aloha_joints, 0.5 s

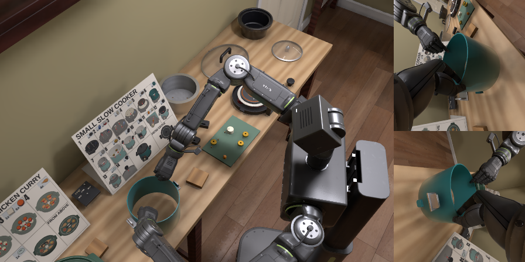R joints 112 26 -120 100 93 -25 -19, 555 8 142, 42 -3 -91, 7 100 0, 0, tips 13 33 104, 14 44 106, 5 37 53, -8 34 47, -18 35 43. L joints 100 56 -105 96 120 -45 -76, 568 191 142, 42 -3 -91, 7 100 0, 0, tips 13 -35 104, 14 -45 105, 5 -38 53, -9 -35 47, -18 -35 43. Torso joints 730. Base. Camera 281 700 1399, 12 -59 -80, -98 -20 0
[1.741, 0.976, -1.838, 1.669, 2.103, -0.779, -1.330, 0.00, 0.013, -0.035, 0.104, 0.014, -0.045, 0.105, 0.005, -0.038, 0.053, -0.009, -0.035, 0.047, -0.018, -0.035, 0.043, 1.952, 0.452, -2.101, 1.743, 1.618, -0.434, -0.324, 0.00, 0.013, 0.033, 0.104, 0.014, 0.044, 0.106, 0.005, 0.037, 0.053, -0.008, 0.034, 0.047, -0.018, 0.035, 0.043, 0.730, 0.000, 0.000, 0.000]

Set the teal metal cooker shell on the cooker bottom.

[1.947, 0.854, -1.967, 1.916, 1.879, -0.631, -0.816, 0.00, 0.015, -0.054, 0.096, 0.018, -0.026, 0.096, 0.005, -0.038, 0.053, -0.009, -0.036, 0.047, -0.018, -0.035, 0.043, 2.035, 0.795, -2.067, 1.957, 1.786, -0.555, -0.623, 0.01, 0.016, 0.054, 0.095, 0.018, 0.023, 0.096, 0.005, 0.037, 0.053, -0.009, 0.035, 0.047, -0.018, 0.034, 0.043, 0.731, 0.000, 0.000, 0.000]
